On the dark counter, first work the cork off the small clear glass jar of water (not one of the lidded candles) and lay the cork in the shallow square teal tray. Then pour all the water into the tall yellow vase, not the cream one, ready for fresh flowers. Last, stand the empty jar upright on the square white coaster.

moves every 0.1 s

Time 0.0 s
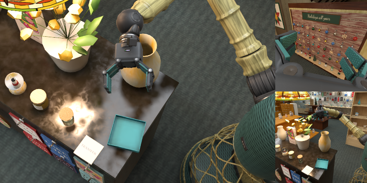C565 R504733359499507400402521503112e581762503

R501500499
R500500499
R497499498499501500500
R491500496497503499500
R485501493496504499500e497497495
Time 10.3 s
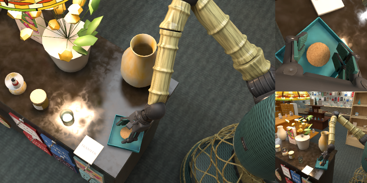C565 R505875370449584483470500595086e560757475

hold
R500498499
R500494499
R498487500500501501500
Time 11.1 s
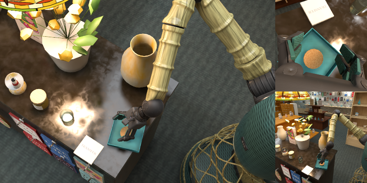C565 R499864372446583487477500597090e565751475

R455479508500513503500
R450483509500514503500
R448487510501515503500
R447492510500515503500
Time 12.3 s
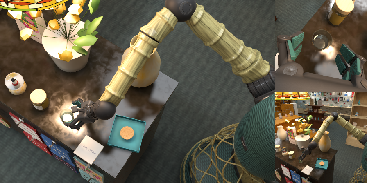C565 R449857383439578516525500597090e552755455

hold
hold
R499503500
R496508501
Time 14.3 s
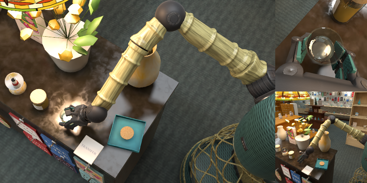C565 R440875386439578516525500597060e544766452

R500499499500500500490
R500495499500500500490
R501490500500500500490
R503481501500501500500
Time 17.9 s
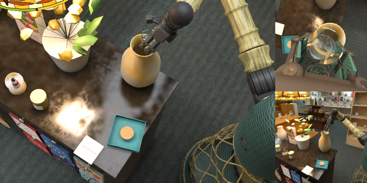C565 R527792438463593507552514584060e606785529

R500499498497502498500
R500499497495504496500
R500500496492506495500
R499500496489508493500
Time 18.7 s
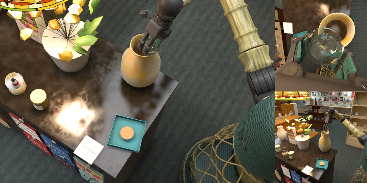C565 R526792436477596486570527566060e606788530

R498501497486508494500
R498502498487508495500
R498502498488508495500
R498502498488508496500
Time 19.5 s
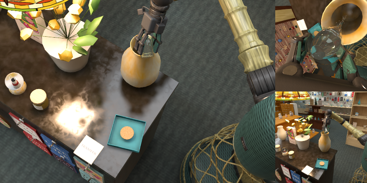C565 R523795434481587454586537535060e610802535

R498503498487508498500
R499501498488507498500
R498499498488507499500
R497499499487507499500
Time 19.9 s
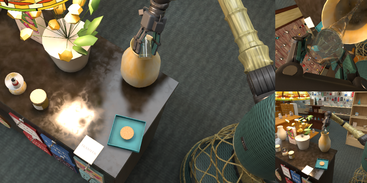C565 R522796434476577441590541517060e614810538

R498498500487507499500
R498497501487508500500
R497496502487508500500
R498495503486508501500
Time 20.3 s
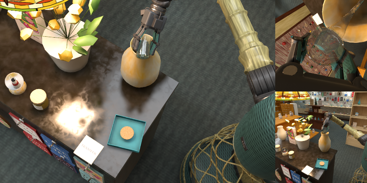C565 R521795435469564430591542498060e619820540

R498495503485509501500
R498495504485509502500
R498495504485509502500
R499495504485509503500e520525504
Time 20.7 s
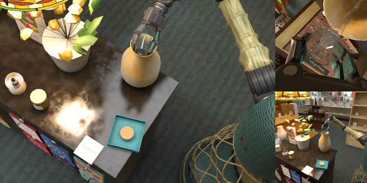C565 R520793437457546423588542476060e625833541

R499495505485509503500
R500496505486508503500
R500496504489507503500
R499499502493505502500
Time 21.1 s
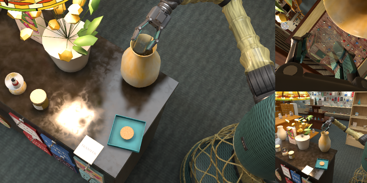C565 R519792439446530421582540459060e632842542

R499499501496503502500
R501499499498501501500
R501499499
hold
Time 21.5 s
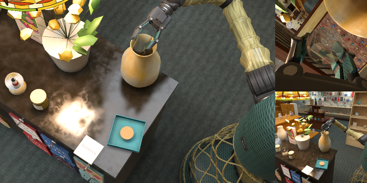C565 R519791439443524422580539454060e634845542

hold
hold
hold
hold
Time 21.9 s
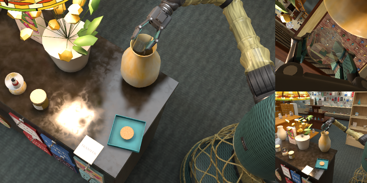C565 R519791439443524422580539454060e634844542

R501500498501499500500
R501500497504498499500
R501501496507496498500
R501502494510493497500
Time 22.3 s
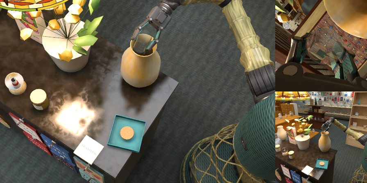C565 R519792439446529421582540459060e632842542

R501502494513492497500
R502501493515491497500
R501499492516491498500
R499498490516491499500
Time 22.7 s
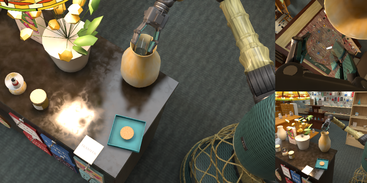C565 R519793436458548423588543479060e624830541

R492499484515491500500
R485501477514491502500
R476503470514492505500
R470504464513492507500
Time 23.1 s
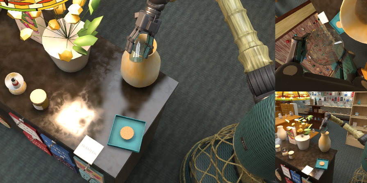C565 R512793427467564431588547501060e612811537

R469505460512491508500
R469507458512492508500
R470508458513492509500
R471509458513491509500
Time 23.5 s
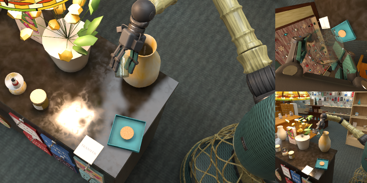C565 R498796410469574440581553524060e596790526

R473511457513491509500
R476513458513491510500
R478515459513491510500
R480517461512491509500
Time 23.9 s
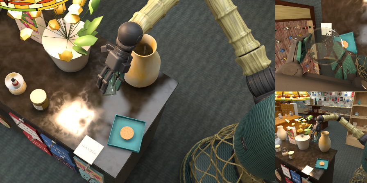C565 R486802392467581452569555546060e581775511

R482521462512491509500
R483522464513491509500e474485465
R485525467513491509500
R487527469513490509500
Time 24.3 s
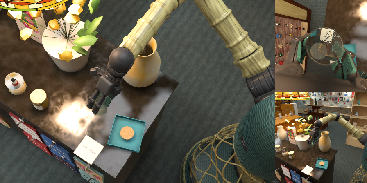C565 R477813377464586464555551566060e569768495

R488529471513490510500
R489530473513491510500
R491532476513491509500
R492533479513490509500
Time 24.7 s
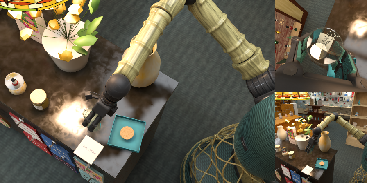C565 R472826365458587476538541583060e560763480

R493534481512490509500
R494534483512491509500
R495535485513491509500
R496535486513490509500
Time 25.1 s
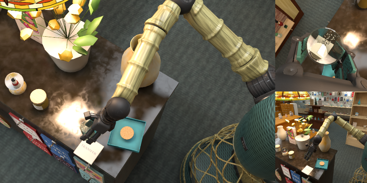C565 R468842358450586487521526594060e553762467

R496535487513490509500
R496535490513491509500
R497536491512492508500
R498535492510493507500
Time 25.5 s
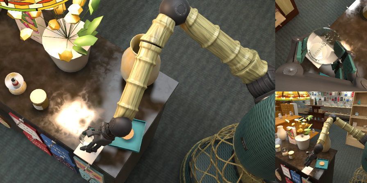C565 R466858353441581496505508600060e547762454

R499532495507494505500
R499528497504496504500
R500523499502498502500e492513495
R501517500
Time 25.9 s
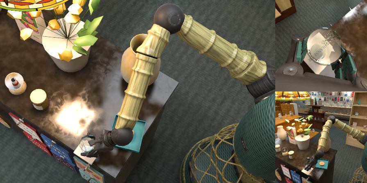C565 R465870351437578499499500600060e542767449

R501509500
R501504500
hold
hold
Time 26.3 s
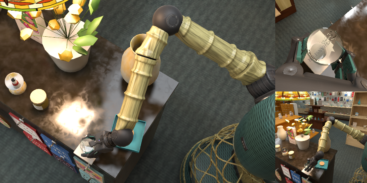C565 R466873351437578499498500600060e541769449

R500501499500500500539
hold
hold
hold
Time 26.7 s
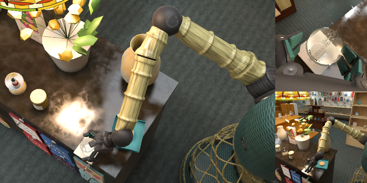C565 R465874351437578499498500600100e541769448

hold
hold
R501497500
R503494500
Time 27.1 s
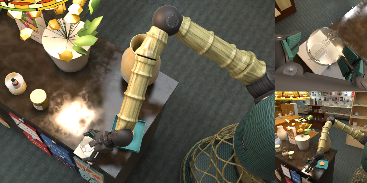C565 R466873351437578499498500600100e541769449

R507488500
R511480500
R514472501
R516466501
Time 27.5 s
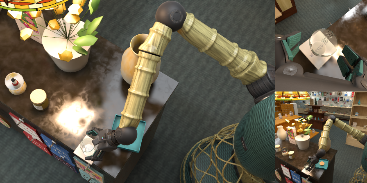C565 R470865351437577499498500600100e545764451

R516461501
R516456501
R514456500
R512459499
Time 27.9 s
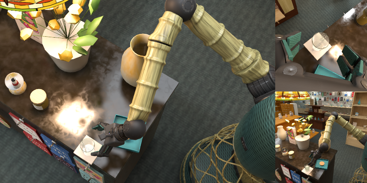C565 R477847352437577499498500600100e553754455

R509467500
R506478500
R503489500
R501496500
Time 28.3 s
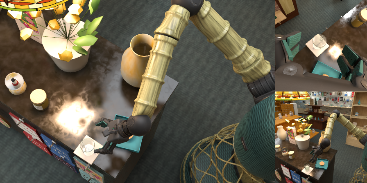C565 R480836352437578499498500600100e557749457

hold
hold
hold
hold
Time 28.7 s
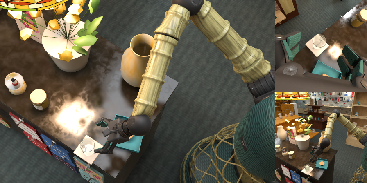C565 R480836352437578499498500600100e557749457

hold
hold
hold
hold
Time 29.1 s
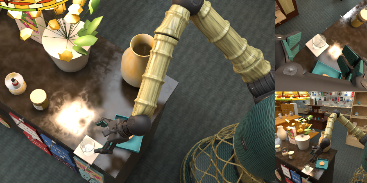C565 R480836352437578499498500600100e557749457

hold
hold
hold
hold
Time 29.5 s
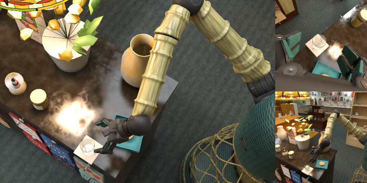C565 R480836352437578499498500600100e557749457

hold
hold
hold
hold
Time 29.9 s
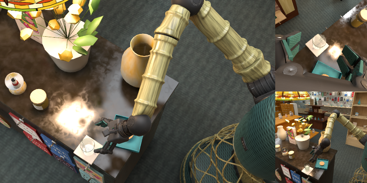C565 R480836352437578499498500600100e557749457

done
